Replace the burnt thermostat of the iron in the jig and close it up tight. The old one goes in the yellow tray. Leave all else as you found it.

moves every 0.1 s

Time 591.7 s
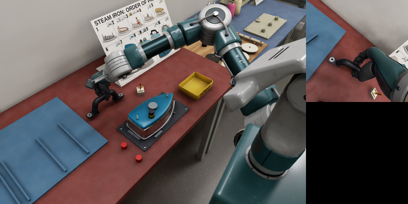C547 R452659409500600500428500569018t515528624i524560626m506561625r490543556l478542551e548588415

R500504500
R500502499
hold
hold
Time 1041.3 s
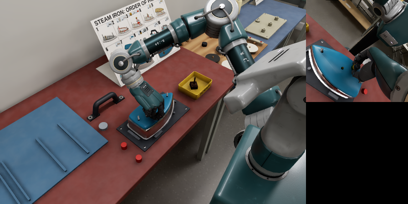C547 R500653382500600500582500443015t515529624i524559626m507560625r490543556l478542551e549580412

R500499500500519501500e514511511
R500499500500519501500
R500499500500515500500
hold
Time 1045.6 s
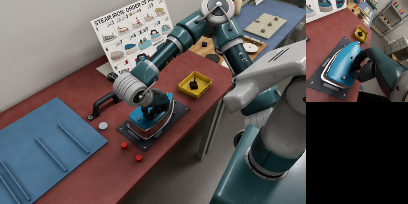C547 R500653383500600499565501576030t515524625i524569625m506569625r490540566l478539560e544576407

R500500499500481500500
R500500499500481500500
R500500499500481500500
R500499498501481500500
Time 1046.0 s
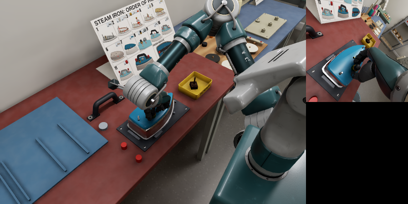C547 R500653383500600499541501591030t515524625i524569625m506569625r490540566l478539560e547576409

R500499498501481500500
R500499499500481500500
R500500500500481500500e513500505
R500500499500481500500
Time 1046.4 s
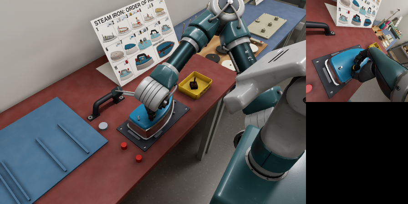C547 R500653383500600499513501599030t515524625i524569625m506569625r490540566l478539560e552576410

R500499498500481500500
R500499498500481501500
R500500499500482501500
R500500499500489500500
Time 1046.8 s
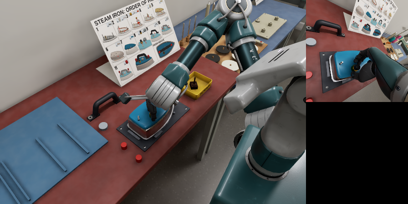C547 R500653383500600499484501599030t515524625i524569625m506569625r490540566l478539560e558578413

hold
hold
hold
Rt500504500i500497500m500498501
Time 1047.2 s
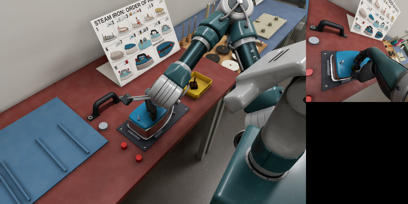C547 R499653383500600499481501598030t515524625i524569625m506569625r490540566l478539560e559578414

Rt500506500i500495500m500496501
Rt500506500i500495500m500495500
Rt500501500i500495500m500494500
Ri500495500m500494500
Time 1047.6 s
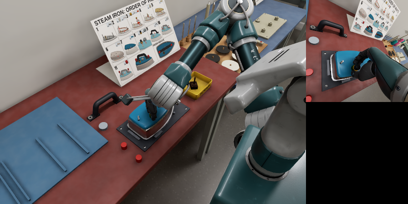C547 R500653382500600499481501598021t515527625i524563625m506563626r490540566l478539560e559578414

Rt500500499i500495500m500495500
Ri500495500m500494500
Ri500495500m500499500
Ri500494500
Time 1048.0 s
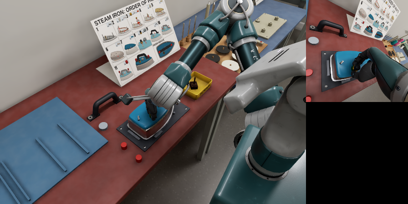C547 R500653383500600499481501598018t515526624i524558626m507559626r490540566l478539560e559578414

Rt500506499i499498499m500497498
Rt500510498i499497498m499494498r500500498l501500498
Rr500500497
R501499499501501500500r500500497l501500497
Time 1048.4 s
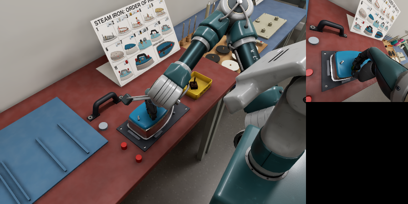C547 R499653383500600499482501598016t515528624i524558625m506559626r490540564l479539558e559578414

R501499499500508500500m500495498r500500497
R501499498500515500500r500500497l500500498
R501499498500519500500r500500497l500500498e486495493
R501499498500520500500
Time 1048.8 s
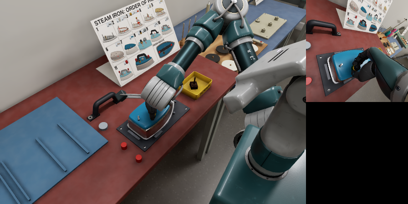C547 R500653383500600499504501600015t515528624i524558625m506559626r490540560l479539555e554577412

R501499498500519500500i499496498r500501497l500501498
R501499499500519500500
R501500499500519500500
R500500499500519500500i499496499r500501498l500501498
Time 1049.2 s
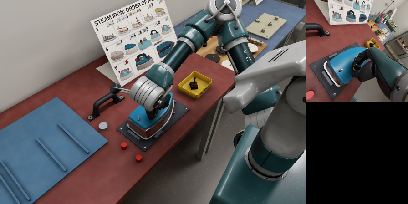C547 R500654383499600499532501595015t515528624i524558625m506559626r490541558l479540553e549576410

R500499499500519500500
R500499498500519500500e491498495
R500500498500519500500t501508498r500502499
R500500498500519500500
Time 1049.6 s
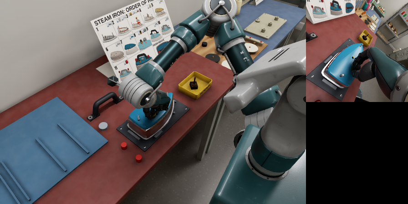C547 R500654383499600499558501581015t515528624i524558625m506559626r490543556l478541551e545576408

R500500499500519500500
R500499499500519500500t501510498i499495498m500494497
R500499498500519500500m500493497
R500500498500519500500t502511497i499495498
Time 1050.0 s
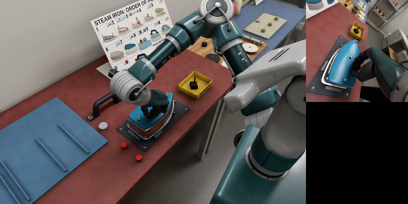C547 R500654383499600500579501561015t515529624i524558625m507559626r490543556l478541551e543577407

R500499498500519500500
R500499498500519500500e499500499
R500499498500519500500
R500499498500520500500
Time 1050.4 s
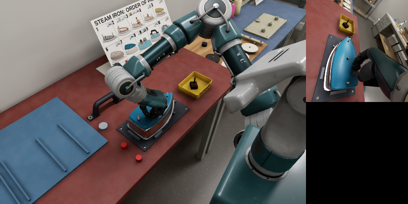C547 R500654382500600500593500536015t515529624i524558625m507559626r490543556l478541551e542577407

R500499498500520500500
R500499498500519500500
R500499498500519500500
R500499498500519500500
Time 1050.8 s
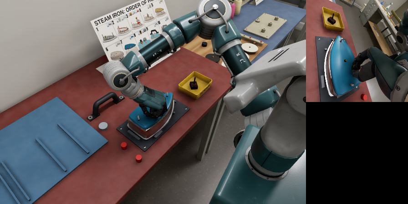C547 R500654382500600500600500507015t516529624i524558625m507559626r490543556l478541551e543579408

R500499498500519500500e504500502
R500499498500519501500
R499499498500519501500
R499499499500519500500
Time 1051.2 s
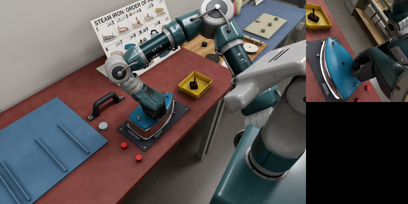C547 R500654382500600500598500479015t516529624i524558625m507559626r490543556l478541551e545579409

R499499499500519500500
R499499499500519500500
R500499499500519500500t499510498i499493498m499492496
R500499498500519501500
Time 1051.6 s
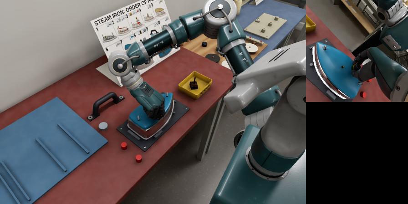C547 R500654382500600500588500452014t516529624i524558625m506559626r490543556l478541551e548580411

R499498498500519501500
R499499499500519500500e512508508
R499499499500519500500
R499499499500518501500
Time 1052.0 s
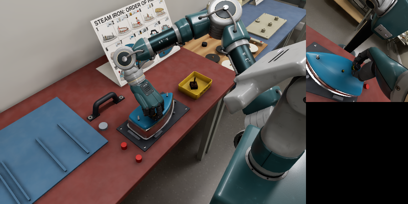C547 R500653382500600500570500429014t515530624i525558625m506560626r490543556l478541551e553582414

R499499499501511501500
hold
R499499499500501500500
hold
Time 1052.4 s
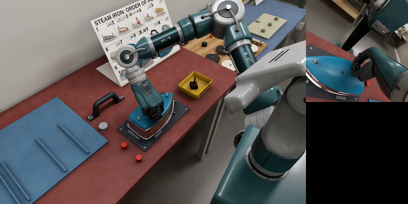C547 R500653382501600500565500424014t515530624i525558625m506560626r490543556l478541551e555582415

hold
R500500499500500500500
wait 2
R500499499
Rt501508498i498494498m500493497
Rt500503499i499498499m500497499
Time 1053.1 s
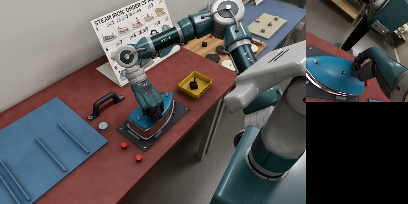C547 R500654382501600500564499424015t515529624i524558625m506560626r490543556l478541551e555582415

Rt500499500i500501500m500501500
Rt500499500
Rt500498500i500501500m500501500
Rt500498500i500502500m500502500
Rt500496500i500505500m500505500
Rt500495500i500510499m500508499r500500503l500499504
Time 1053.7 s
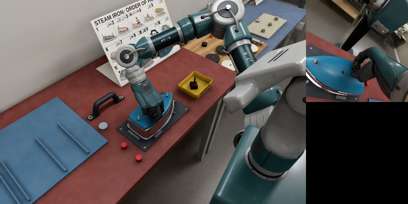C547 R500653382501600500565500424024t515525624i525564626m506565626r490543556l478541552e555582415

Rt500498500i499508500m500506499r500499504l500499503
Ri499504500r500496505l501497504
Rr500498505l501499504
Rr500500504l500500504
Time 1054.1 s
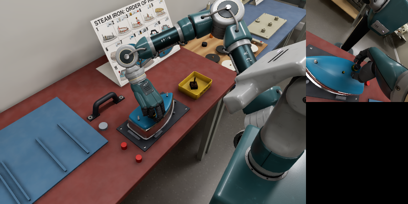C547 R500653382501600500565500424031t515524624i524570625m506570625r490540563l479539557e555582415

Rr500501503
R500500498500493501500r500500502l500500502
R500499499500484501500r500499502
R500499499501481500500
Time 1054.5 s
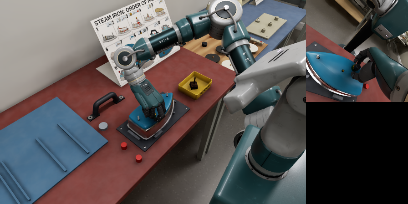C547 R500653382500600500575500434031t515524624i524570625m506570625r490540566l479539560e554583415

R500499499501481500500
R500500499500481500500
R501500499500480500500
R501499499500480500500
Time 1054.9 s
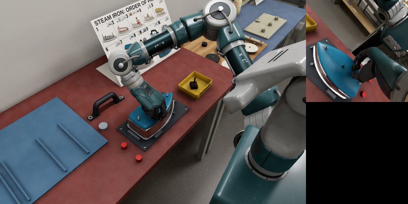C547 R500653382499600500591501459031t515524624i524570625m506570625r490540566l479539560e549583413

R500499498501481500500e490496494
R500500498501481500500
R500500499500481500500
R500500499500481500500
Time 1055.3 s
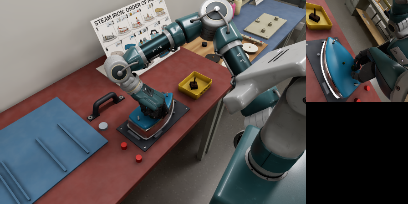C547 R500653382499600500599501487031t515524624i524570625m506570625r490540566l479539560e545581411

R500499499500481500500
R501499499500481500500
R501499499501481500500
R500500499501481500500
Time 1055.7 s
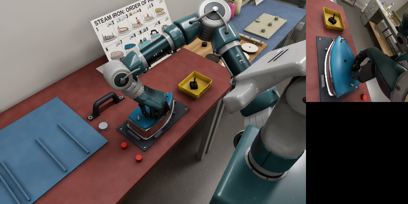C547 R500653382499600500599501516031t515524624i524570625m506570625r490540566l479539560e544581410

R500500499500481500500e497497496
R501500499500481500500
R500499499501481500500e499493495
R500499499501481500500e499487492
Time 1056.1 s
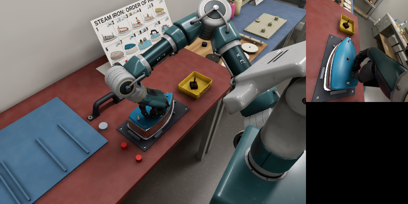C547 R500653383499600500590501544031t515524624i524570625m506570625r490540566l479539560e543579408

R500499499500481500500
R500499499500481500500
R501500499500481500500e503497500
R500500498500481500500
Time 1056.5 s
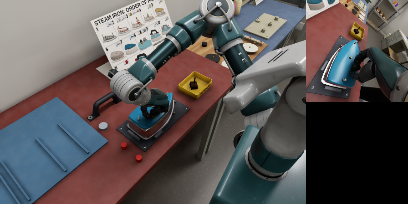C547 R500653383500600499574501568031t515524624i524570625m506570625r490540566l479539560e543576407

R500499498500481500500
R500499499500481500500
R501500499501480500500
R500500498501480500500
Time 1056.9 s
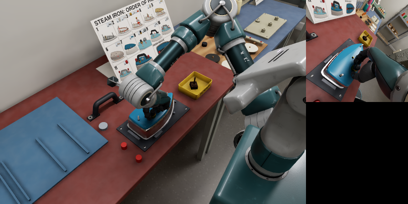C547 R500653383500600500550500586031t515524624i524570625m506570625r490540566l479539560e546576408

R500500498500481500500
R500500499500481500500e510499503
R500500499500481501500
R500499499500481501500
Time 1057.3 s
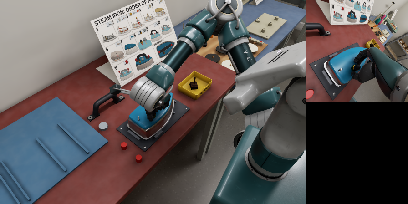C547 R500653383500600499524501597031t515524624i524570625m506570625r490540566l479539560e549576409

R500499499500481500500
R500499499500481500500
R500500498500481500500
R500500499500481500500
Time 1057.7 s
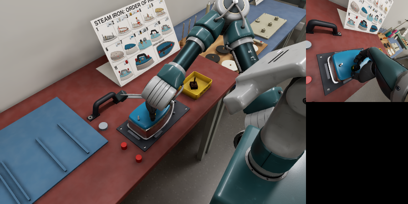C547 R500653383500600499495501600031t515524624i524570625m506570625r490540566l479539560e555577412

R500499499500482500500e516502506
R500499499500488500500
R500500498501495501500
R500500498
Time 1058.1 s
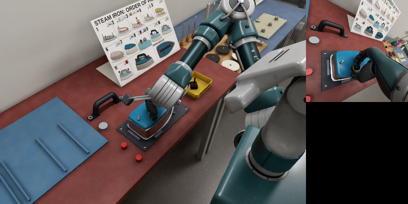C547 R500653383500600500480500598031t515524624i524570625m506570625r490540566l479539560e559577413

R500499499500500500500
R500499499
Rt500502500i500498500m500499500
Rt500505500i500495500m500495500
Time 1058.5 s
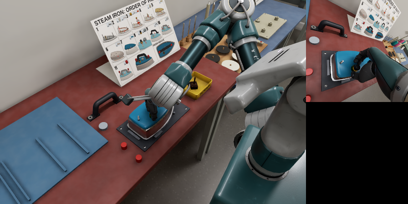C547 R500653383500600499480501598029t515525624i524568625m506569625r490540566l479539560e559577413

Rt500505500i500495500
Rt500505500i500495500m500495500
Rt500499500i500495500m500495500
Ri500495500m500495500
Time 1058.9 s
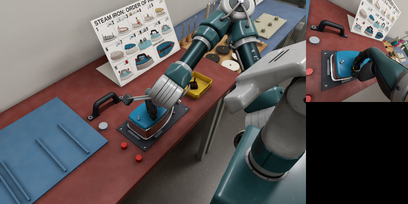C547 R500653383500600499480501598020t515526625i524562626m506562625r490540566l479539560e559577413

Ri500495500m500495500
Ri500494500m500495500
Ri500494500m500497500
Rt501506499i499498499m500499499
Rt501511498i499497498m500497498r500501498l500500498
